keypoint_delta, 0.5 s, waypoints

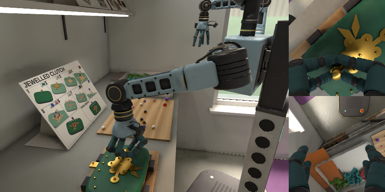R 362 148 1307, 0 100 0, -62 0 -78, 112, tips 19 -66 131, 19 66 131, -19 66 131, -19 -66 131. L -47 421 535, 11 98 -13, -78 0 -63, 0, tips 19 7 108, 19 -6 108, -19 -15 107, -19 15 108. Base. Camera 476, 0 36 93, 100 0 0

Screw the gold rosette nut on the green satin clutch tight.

R500500500500500500500500500 L499502500493499500496499494t500499500i500502499m500502500r500498499 B500500500
